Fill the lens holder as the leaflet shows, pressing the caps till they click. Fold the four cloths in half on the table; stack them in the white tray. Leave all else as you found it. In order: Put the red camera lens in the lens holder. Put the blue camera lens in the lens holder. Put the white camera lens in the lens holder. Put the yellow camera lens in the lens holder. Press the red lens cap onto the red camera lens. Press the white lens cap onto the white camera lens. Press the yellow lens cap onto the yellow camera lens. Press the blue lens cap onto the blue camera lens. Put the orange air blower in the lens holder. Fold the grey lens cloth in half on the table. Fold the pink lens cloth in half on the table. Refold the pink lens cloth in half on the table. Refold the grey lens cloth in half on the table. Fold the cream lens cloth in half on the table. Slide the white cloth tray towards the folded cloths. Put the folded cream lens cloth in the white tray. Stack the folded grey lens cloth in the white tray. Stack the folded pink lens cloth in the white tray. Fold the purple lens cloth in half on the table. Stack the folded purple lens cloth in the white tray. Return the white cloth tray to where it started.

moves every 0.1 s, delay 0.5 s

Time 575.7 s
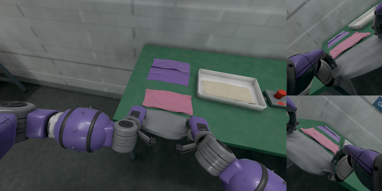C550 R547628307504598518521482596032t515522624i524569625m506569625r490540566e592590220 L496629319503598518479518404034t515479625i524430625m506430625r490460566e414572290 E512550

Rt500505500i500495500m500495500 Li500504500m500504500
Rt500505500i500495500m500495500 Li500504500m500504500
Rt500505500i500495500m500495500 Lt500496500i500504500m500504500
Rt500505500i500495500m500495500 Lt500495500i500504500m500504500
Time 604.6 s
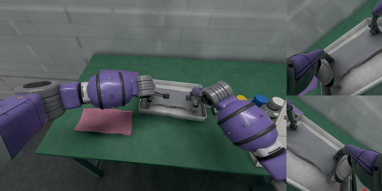C550 R559628342500600498517502599056t515518624i521589625m504590625r490540566e586584250 L507628349500600498484498401071t515482624i521396625m505395625r490460566e431567301 E512550

R500487500 L501487501
hold
L500500500
hold
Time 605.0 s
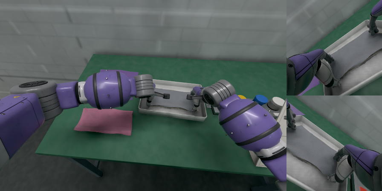C550 R559624341500600498517502599056t515518624i521589625m504589625r490540566e588583251 L506623347500600498484497401071t515482624i521396625m504396625r490460566e430565302 E512550

Lt500502500i500499499m500507500
Li501505501m500517500
Li501520504
L500500500i503520503
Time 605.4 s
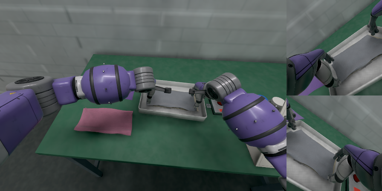C550 R559619341500600497517503599056t515518624i521589625m504589625r490540566e588582252 L506618347500600497484497401071t515482624i521396625m504396625r490460566e430564303 E512550

Li503520502
Li501520499
Li499519498
Li498519497
Li498518495
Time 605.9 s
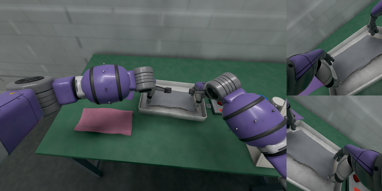C550 R559619341500600497517503599056t515518624i521589625m504589625r490540566e588582252 L506618347500600497484497401059t515484624i522408628m504412625r490460566e430564303 E512550

Li498518494
Li498517492
Li499513493
Li499509494
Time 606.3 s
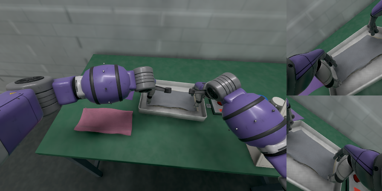C550 R559619341500600497517503599056t515518624i521589625m504589625r490540566e588582252 L506618347500600497484497401046t515484624i523433627m504413625r490460566e430564303 E512550

L500501501i499506495
L499504504497500501500i499504495e502496503
L498507508495500501500i500503496
L498508511494500501500i500502496
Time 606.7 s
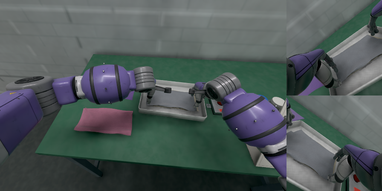C550 R559619341500600497517503599056t515518624i521589625m504589625r490540566e588582252 L506618347500600497484497401035t515484624i521455619m504413625r490460566e430564303 E512550

L498508511493500501500i500502495
L497507511494500501500i500502495
L498507510494500501500i500502495
L499505506i500502495
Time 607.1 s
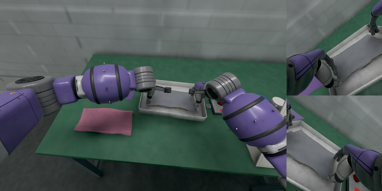C550 R559619341500600497517503599056t515518624i521589625m504589625r490540566e588582252 L506619349499600495484494401031t515484624i520463612m504413625r490460566e431563304 E512550

Li500502494
Li500502494
Li500501494
Li500501494
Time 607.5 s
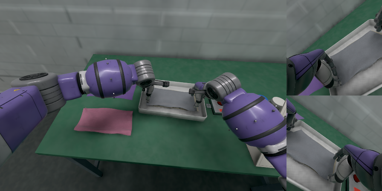C550 R559619341500600497517503599056t515518624i521589625m504589625r490540566e588582252 L505623353497599485484485402029t515484624i520466606m504413625r490460566e434562305 E512550

L499503500i500501494
L499506500i500501494
L500507500i500500494
L501507500
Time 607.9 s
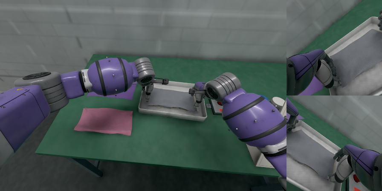C550 R559619341500600497517503599056t515518624i521589625m504589625r490540566e588582252 L505624354497598483484483403028t515484624i520468599m504413625r490460566e434562305 E512550

L501507501
L500506501
L501503502
L501502504
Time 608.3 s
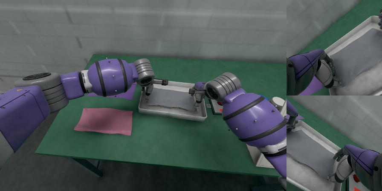C550 R559619341500600497517503599056t515518624i521589625m504589625r490540566e588582252 L505626354497598483484483403027t515484624i520470590m504413625r490460566e435563304 E512550

L501502505
L500502505
L500502505
L500502505
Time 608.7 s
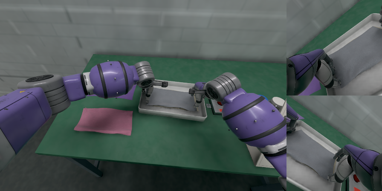C550 R559619341500600497517503599056t515518624i521589625m504589625r490540566e588582252 L505627354497599483484483403027t515484624i520469588m505414625r490460566e435564304 E512550

hold
L500501502
hold
hold
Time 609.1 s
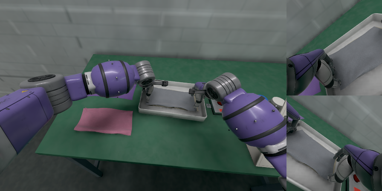C550 R559619341500600497517503599056t515518624i521589625m504589625r490540566e588582252 L505628356497599483484483403026t515484624i520469588m505416624r490460566e437564305 E512550

R500502511496500501500 L500501499498500500500
R499504521493500501500
R498505524492500501500 L499501500497500500500
R498505523491500501500 L499500500497500500500
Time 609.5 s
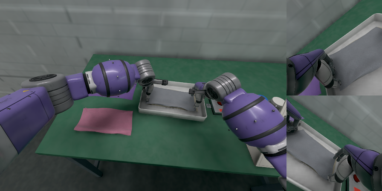C550 R559619341500600497517503599056t515518624i521589625m504589625r490540566e588582252 L505628357497599483484483403026t515484624i520469588m505416624r490460566e437564305 E512550

R499505523491500502500 L500500500497500501500
R499505522492500501500 L500500500497500501500
R499506515
R498507506499500500500 L499500500498500500500
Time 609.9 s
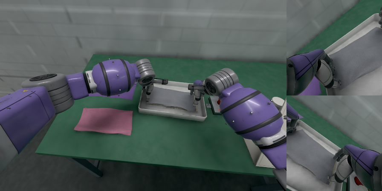C550 R558620347499600491517510598056t515518624i521589625m504589625r490540566e583580260 L505627357497598482484482403026t515484624i520469588m504415624r490460566e438563305 E512550

R500508500 L500500500497500500500
R500508500
R500508500 L500501500498500501500
R500508500
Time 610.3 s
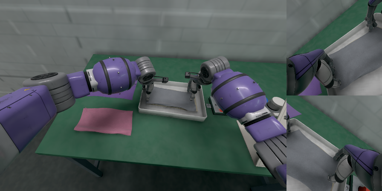C550 R558623356496597478516522596056t515518624i521589625m504589625r490540566e576574271 L505627357496598478484478404027t515484624i520469588m504415625r490460566e439563305 E512550

R500505500 L498501500499500500500
L496501500
Ri500501500 L495501501
Ri500502500 L495500501
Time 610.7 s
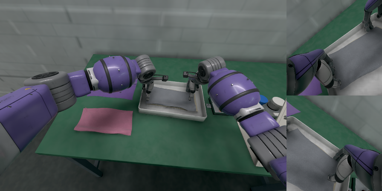C550 R557626356496597478516523596056t515518624i521589625m504589625r490540566e575575271 L505627357496597476484475404027t515484624i520469588m504414625r490460566e440562306 E512550

L495500501
Ri501503500 L496501501
Ri501504500 L498501501
hold
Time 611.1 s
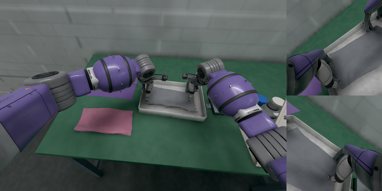C550 R557627357497598479516522596055t515518624i521589625m504588625r490540566e575575271 L504627357496597475484474405027t515484624i520469588m505414625r490460566e439562306 E512550

Ri501504499
hold
Ri500504499
hold
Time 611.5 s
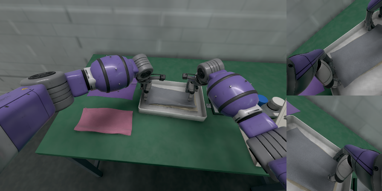C550 R558627357497598479516521596055t515518624i521589625m504588625r490540566e575575271 L502627357496597475484474405027t515484624i520469588m505414625r490460566e437562306 E512550

Ri499501501 L500501501
Ri498499501 L500501503e502496502
Ri498497502 L501501505
Ri498496501 L501501506
R501504499i499495501 L501501506
Ri500495499 L501501506
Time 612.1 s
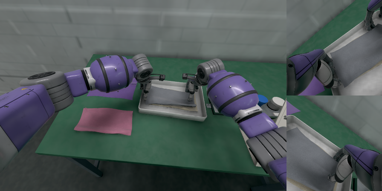C550 R557627357497598479516521596056t515518624i521591625m504588625r490540566e575575271 L502627357496597475484474405027t515484624i520469588m505414625r490460566e437562306 E512550

Ri501498499 L501501507
Ri502501498 L502501507
Ri503504498 L502501506
Ri503505499 L502500506
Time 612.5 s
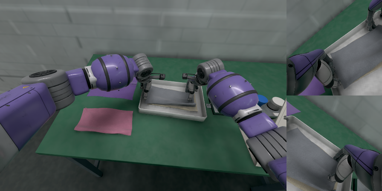C550 R557627357496598479516521596056t515518624i520590626m504589625r490540566e574575271 L503627359496597475484474405026t515484624i520469588m505415625r490460566e439561306 E512550

Ri501502500 L502500507
Ri499500501 L502501507
Ri498498501 L502501506
Ri496497502 L502501506
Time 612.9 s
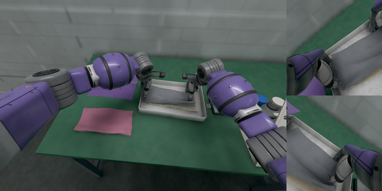C550 R557627357497598479516521596055t515518624i521588625m504588625r490540566e574575271 L503627362496597475484474405026t515484624i520469588m504415625r490460566e441561307 E512550

Ri495495502 L503500506
Ri495494502
L501501502m499497501
Ri500497499 Lm499495501
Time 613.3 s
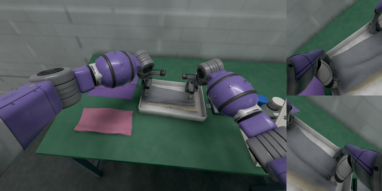C550 R557627357497598479516521596056t515518624i523591625m504588625r490540566e574575271 L504627365496597475484474405027t515484624i520469588m504415625r490460566e444561307 E512550

Ri504504498 L500501501m499493501
Ri508508497 Lm499491500
Ri509507497 Lm500489500
Ri509508497 Lm501489499
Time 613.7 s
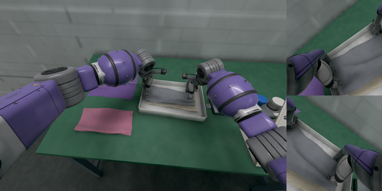C550 R557627357496598479516521596055t515518624i518587627m504589625r490540566e574575271 L505627366496597475484474405027t515484624i520469588m504415625r490460566e446560308 E512550

Ri502502500m500501501 Lm501489499
Ri496497502 L501502501m502491499
Ri493495503m501500502 L503502502m501494500
Ri495495502 L505502502m501497501
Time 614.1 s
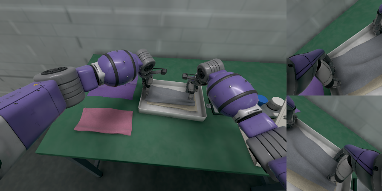C550 R558627357496598479516521596057t515518624i523591625m504589625r490540566e574575271 L505627366496597475484475405027t515484624i520469588m503414625r490460566e446560308 E512550

Ri495495501 L506501502m500500501
Ri496494500 L506501502m500502502
Ri496494500m501501500 L506501501m500503501
Ri500499500m500501499 L505496499m501502500
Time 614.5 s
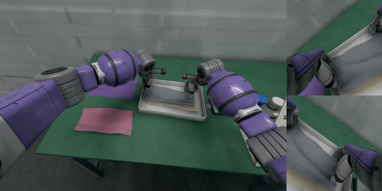C550 R558627357497598479516521596058t515518624i525593624m504590625r490540566e574575271 L505627366496597475485475404029t515484624i520469588m504410625r490460566e446560308 E512550

Ri502503500m500502499 L502490496500501500500
Ri504505500m499503499 L500486495502500500500m500499499
Ri506509499m499504499 L501486494502500499500
Ri507511499 L501486495502500499500
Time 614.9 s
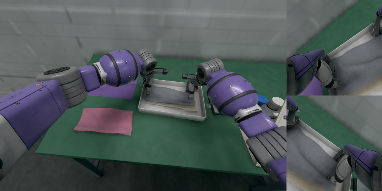C550 R558627357497598479516521596054t515518624i519587626m504589626r490540566e574575271 L507627367496597476485475404027t515484624i520469588m504414626r490460566e448560308 E512550

Ri507512498m500499501 L501486495502500500500m500499500
Ri504510498 L500491497
Ri499506499m500497501 L500497499
Ri493498501m501497501
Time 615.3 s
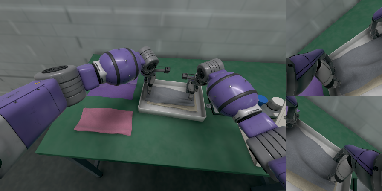C550 R558627357497598479516521596055t515518624i520586626m504591625r490540566e574575271 L508622365496597477484477404027t515484624i520469588m504414626r490460566e445559308 E512550

Ri491493502m501496501
Rm501496501
R502503498502500499500m500499500
R503501498507500499500m500502499
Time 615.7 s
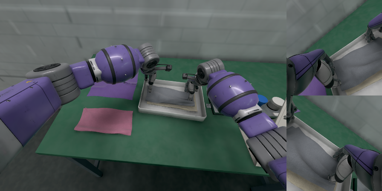C550 R558627357496598479516521596061t515518624i527597624m504591625r490540566e574575271 L508617363496598480484479403028t515484624i520469588m504413625r490460566e442558308 E512550

R503499499510500498500
R502497499511500498500
R501500498509500499500
R502503496508500499500
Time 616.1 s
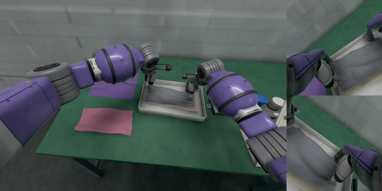C550 R557627357497598480516521597057t515518624i518594625m505587626r490540566e575576270 L508617363496598479484479403028t515484624i520469588m504413625r490460566e443558308 E512550

R501503494
R500501491
R499500491e507501493
R499501491
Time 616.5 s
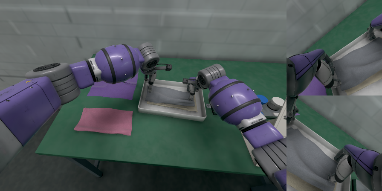C550 R558626357499600494516506599057t515518624i518591626m504589625r490540566e579580263 L508617363496598479484479403028t515484624i520469588m504413625r490460566e442558308 E512550

R499501491500500500500
R499501491
R499500491
R499500491
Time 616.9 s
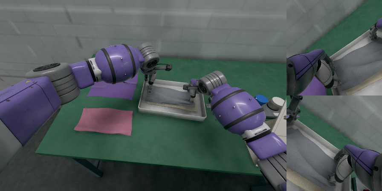C550 R559627354500600500516500599057t515518624i518591626m504589625r490540566e581582259 L508617363496598479484479403028t515484624i520469588m504413625r490460566e442558308 E512550

R499501491
R499501491
R499500490
R499500491
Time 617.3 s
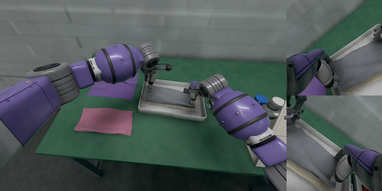C550 R558627350500600500516500599057t515518624i518591626m504589625r490540566e583583256 L508617363496598479484479404028t515484624i520469588m504413625r490460566e442558308 E512550

R498500491
R499501491
R499500494
hold
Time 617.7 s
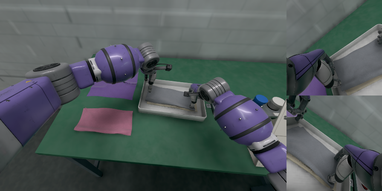C550 R558627346500600500516500599057t515518624i518591626m504589625r490540566e585584253 L508617363496598479484479404028t515484624i520469588m504413625r490460566e442558308 E512550

hold
R500488500 L504505493
R500476499 L508510486e500503498
R501470499 L510513483
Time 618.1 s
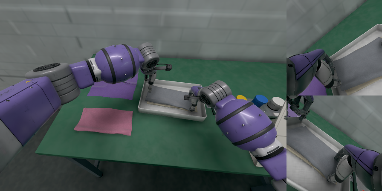C550 R557627342500600500516500599057t515518624i518591626m504589625r490540566e586585250 L508617363496598479484479404028t515484624i520469588m504413625r490460566e442558308 E512550

R501472500 L509512485
R500483500 L505512490
R500494500 L502511497
L500511500
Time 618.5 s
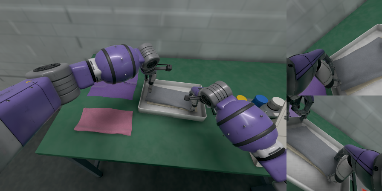C550 R557624342500600500516500599057t515518624i518591626m504589625r490540566e587584251 L509619361496598479484479404028t515484624i520469588m504413625r490460566e443559308 E512550

L500510500
L499506497
L498502494
L497502492
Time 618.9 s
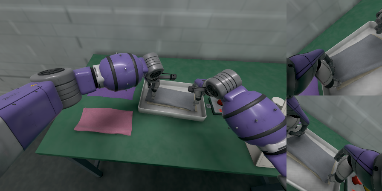C550 R557615342500600500516500599057t515518624i518591626m504589625r490540566e588582253 L512624356496598479484479403028t515484624i520469588m504413625r490460566e444562307 E512550

L497502492
L498502492
L498500492
L498494493501500500500
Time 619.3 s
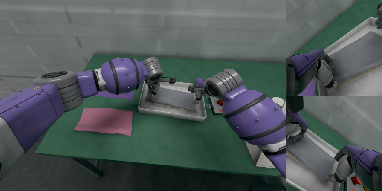C550 R557615342500600500516500599057t515518624i518591626m504589625r490540566e588582253 L512627355496598480484479403028t515484624i520469588m504413625r490460566e443563306 E512550

L497486495502500499500
L499481497502500499500
L499480497503500500500
L499481497503500500500e493490503
